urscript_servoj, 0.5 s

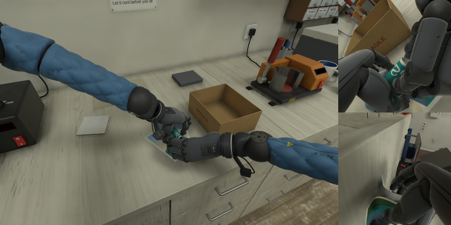R joints 87 20 -103 91 -21 17 27, 501 133 37, 53 71 -47, -77 63 8, 40, tips 17 19 124, 26 75 124, 6 75 124, -15 76 121. L joints -59 139 45 115 50 -34 63, 543 175 17, 8 8 -99, -83 56 -2, 63, tips 25 -19 120, 26 -76 125, 6 -121 122, -19 -118 117. Torso joints 303. Camera 157 33 456, 72 29 -63, 37 -93 0
servoj([1.5246, 0.3407, -1.8034, 1.5926, -0.3703, 0.2997, 0.4672]) # right
rq_move(149) # right
set_thumb([0.017, 0.019, 0.124]) # right
set_index([0.026, 0.075, 0.124]) # right
set_middle([0.006, 0.075, 0.124]) # right
set_ring([-0.015, 0.076, 0.121]) # right
servoj([-1.0241, 2.4318, 0.7830, 2.0011, 0.8671, -0.5885, 1.0948]) # left
rq_move(88) # left
set_thumb([0.025, -0.019, 0.120]) # left
set_index([0.026, -0.076, 0.125]) # left
set_middle([0.006, -0.121, 0.122]) # left
set_ring([-0.019, -0.118, 0.117]) # left
set_torso([0.303])

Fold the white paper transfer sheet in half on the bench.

servoj([1.5196, 0.3085, -1.7965, 1.5449, -0.3677, 0.3131, 0.4663]) # right
set_thumb([0.017, 0.018, 0.124]) # right
set_ring([-0.016, 0.076, 0.121]) # right
servoj([-1.0327, 2.4324, 0.7815, 1.9987, 0.8604, -0.5903, 1.0977]) # left
rq_move(63) # left
set_thumb([0.017, -0.012, 0.125]) # left
set_index([0.027, -0.081, 0.124]) # left
